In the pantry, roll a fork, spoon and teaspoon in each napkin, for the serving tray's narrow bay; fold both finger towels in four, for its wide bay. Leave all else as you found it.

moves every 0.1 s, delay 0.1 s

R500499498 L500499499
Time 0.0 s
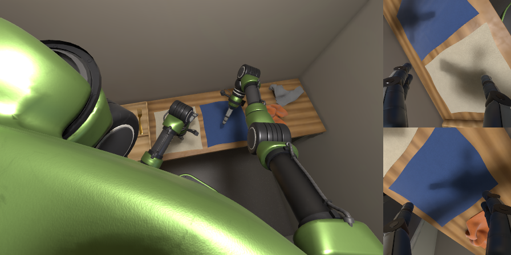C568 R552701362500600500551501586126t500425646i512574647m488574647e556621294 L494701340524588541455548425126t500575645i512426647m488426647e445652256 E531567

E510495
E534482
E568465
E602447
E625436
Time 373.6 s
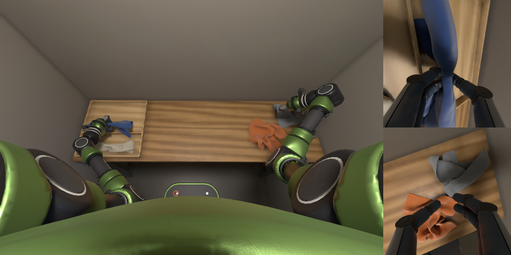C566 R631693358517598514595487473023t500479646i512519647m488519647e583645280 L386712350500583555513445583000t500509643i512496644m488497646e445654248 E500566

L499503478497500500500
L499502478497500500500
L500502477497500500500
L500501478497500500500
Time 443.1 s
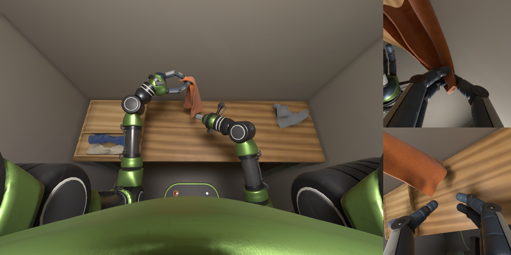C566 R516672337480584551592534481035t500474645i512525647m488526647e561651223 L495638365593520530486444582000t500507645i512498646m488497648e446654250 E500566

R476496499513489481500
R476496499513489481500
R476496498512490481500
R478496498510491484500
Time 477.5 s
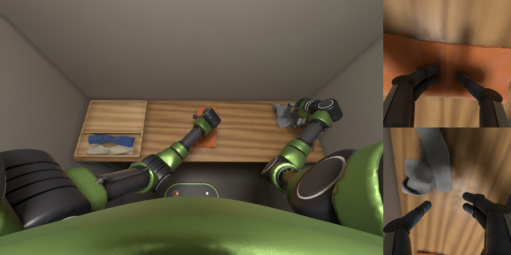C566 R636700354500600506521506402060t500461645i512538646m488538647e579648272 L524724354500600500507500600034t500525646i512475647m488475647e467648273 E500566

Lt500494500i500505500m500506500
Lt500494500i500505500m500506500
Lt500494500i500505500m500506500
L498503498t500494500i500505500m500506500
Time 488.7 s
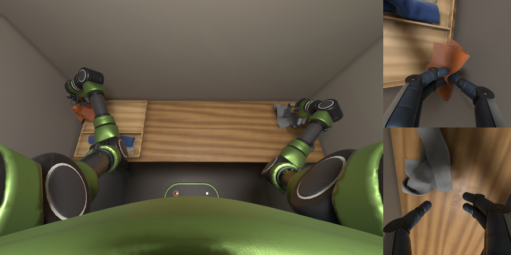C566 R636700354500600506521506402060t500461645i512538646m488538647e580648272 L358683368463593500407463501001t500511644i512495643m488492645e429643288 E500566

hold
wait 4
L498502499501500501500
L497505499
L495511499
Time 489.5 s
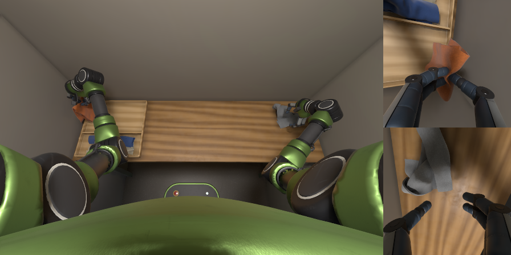C566 R636700354500600506521506402060t500461645i512538646m488538647e580648272 L358683368462593500407462501001t500511644i512495643m488492645e429643288 E500566

L494514500500500502500
L493518501
L494518501500499503500
L498519501501499503500
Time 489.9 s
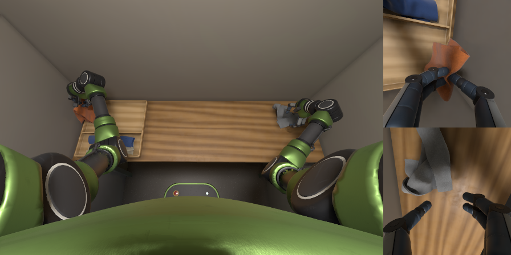C566 R636700354500600506521506402060t500461645i512538646m488538647e580648272 L356688369461592500408461501001t500511644i512495643m488492645e428643289 E500566

L503519500501500503500
L508518500501500503500
L512517499500500503500
L514516499500500504500
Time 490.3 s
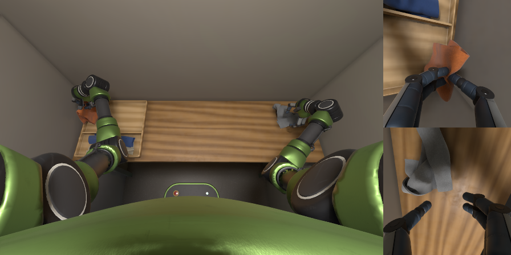C566 R636700354500600506521506402060t500461645i512538646m488538647e580648271 L357694369458591501409458500001t500512644i512495643m488493644e429643289 E500566

L514515499
L514515499500500503500
L514515499500500503500
L516516499500500503500
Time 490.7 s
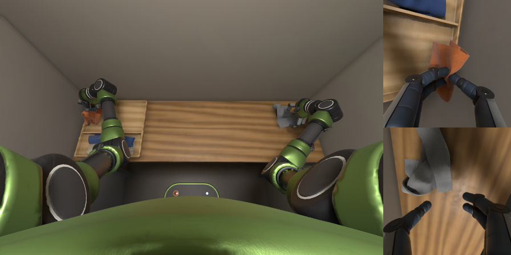C566 R636700354500600506521506402060t500461645i512538646m488538647e580648272 L361698369455589501411455501001t500512644i512495643m488493644e431644288 E500566

L516516499500500503500
L516515499
L516514499500499502500
L515514499500499502500
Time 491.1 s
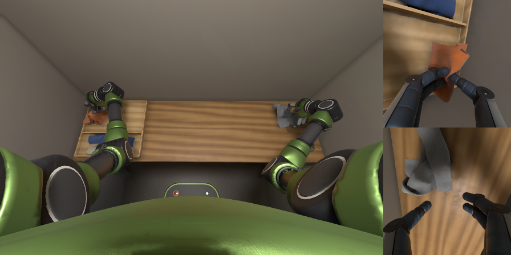C566 R636700354500600506521506402060t500461645i512538646m488538647e580648272 L366704369452588500412452501001t500512644i512495643m488493644e433644288 E500566

L516514499501499503500
L515513499
L515513499500500502500
L515513499500500502500
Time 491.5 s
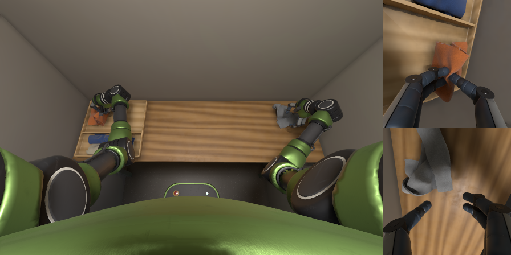C566 R636700354500600506521506402060t500461645i512538646m488538647e580648272 L371708369450586500414450500001t500512644i512495643m488493644e435644289 E500566

L514514499500500502500
L514514498500500502500
L514515499500500502500
L514515498500500502500
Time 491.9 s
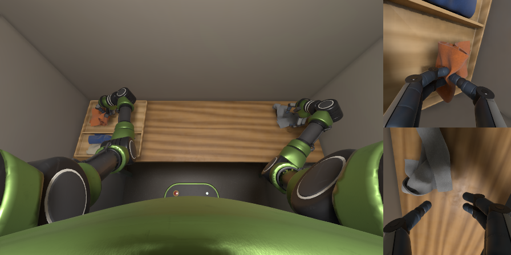C566 R636700354500600506521506402060t500461645i512538646m488538647e580648272 L375713369448585500415448500001t500512644i512495643m488493644e436644290 E500566

L513515498
L512513498501500502500
L509510499
L505506499
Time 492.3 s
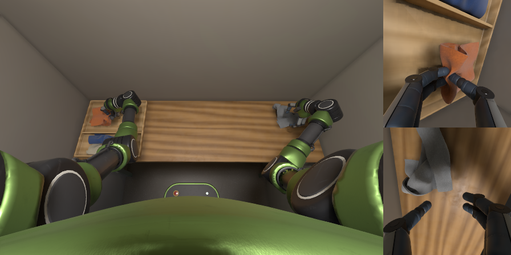C566 R636700354500600506521506402060t500461645i512538646m488538647e580648272 L380717369446584501416446500001t500512644i512495643m488493644e438643291 E500566

hold
L501501499
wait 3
L501500499
L502501499t500483491i500508496m500510495
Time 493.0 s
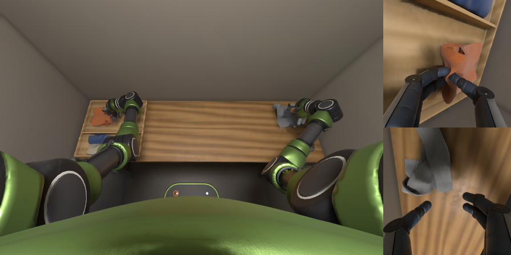C566 R636700354500600506521506402060t500461645i512538646m488538647e580648272 L381719369445584501416445500001t500512644i512495643m488493644e438643292 E500566

L504502499499501498500t500498498i500494501m500496500
L506502499499501496500t500512501i500482503m500484502
L509501499499502494500t500515502i500480503m500482502
L512499499499502493500t500516502i500483502m500483502
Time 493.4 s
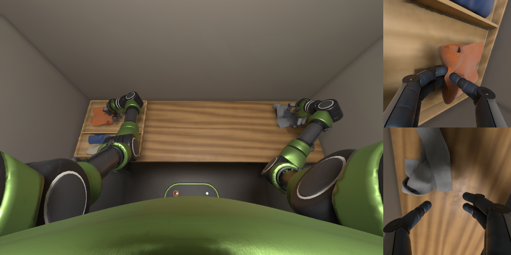C566 R636700354500600506521506402060t500461645i512538646m488538647e580648272 L382719369447585501415447501009t500514644i512488645m488488645e439643292 E500566

L516498499499502493500t500508501i500492501m500492501
L519497499499502493500t500502500i500498500m500498500
L521497499499502493500i500501500
L522494499499502493500
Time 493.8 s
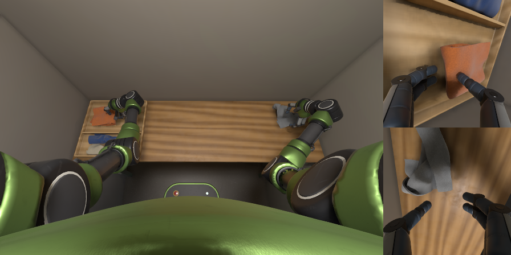C566 R636700354500600506521506402060t500461645i512538646m488538647e580648272 L386719369453588501412453503038t500528645i512473646m488473647e440644289 E500566

L523490499499502493500t500499500
L524486498499502493500
L525481498499502493500
L525476498499502493500
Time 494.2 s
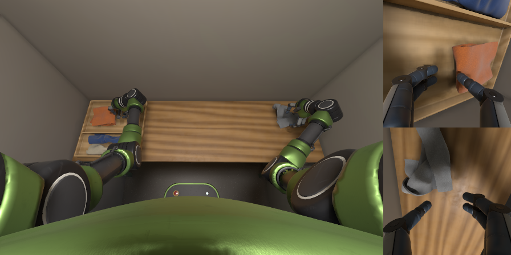C566 R636700354500600506521506402060t500461645i512538646m488538647e580648272 L394717369460591501409460506036t500527645i512474646m488474646e441646286 E500566

L526470496499502493500
L526464494499502493500
L526461491
L524462490
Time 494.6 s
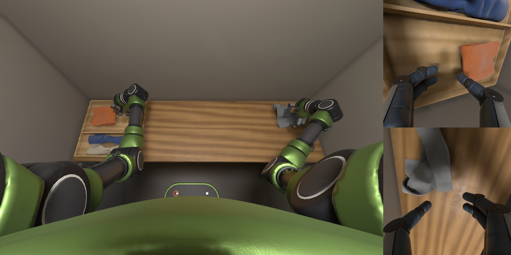C566 R636700354500600506521506402060t500461645i512538646m488538647e580648272 L402708369466594501406466508036t500527645i512474646m488474646e443648282 E500566

L517473491
hold
L503494497
hold
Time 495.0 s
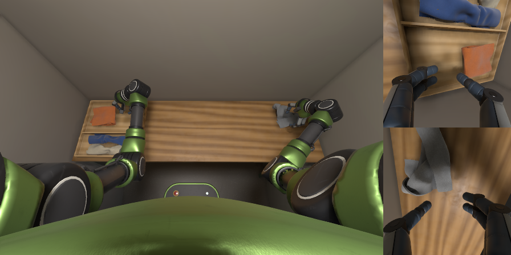C566 R636700354500600506521506402060t500461645i512538646m488538647e580648272 L409699366469595501405469509036t500527645i512474646m488474646e445649278 E500566

hold
hold
hold
R500501499 L500500501502503501500
R500504500 L501500503504506502500
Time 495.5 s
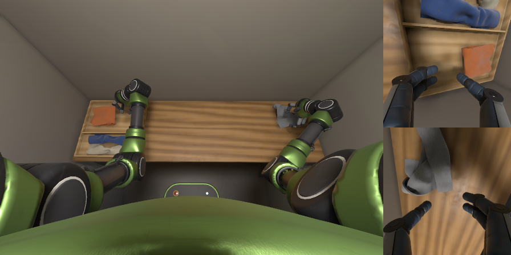C566 R636700354500600506521506402060t500461645i512538646m488538647e580648272 L409698366469595500405469509036t500527645i512474646m488474646e445649278 E500566

R501507501499500500500 L503500505508510504500
R501509502 L504500507510513505500
R501511501 L505500508512516505500
R501512501499500500500 L506500509513517505500
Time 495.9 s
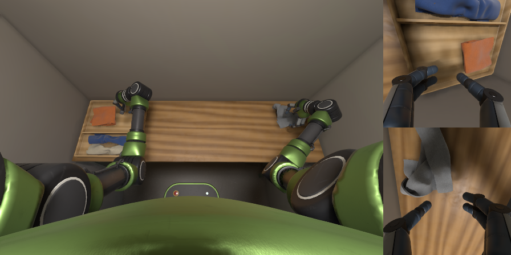C566 R636702354500600505521505402060t500461645i512538646m488538647e580648272 L410699368466594509408465515036t500527645i512474646m488474646e446651274 E500566

R501512501499500500500 L508499509513518505500
R502511502 L511498509513518505500
R502511502499500500500 L514498508512519505500
R502511502499500500500 L516497506511519505500
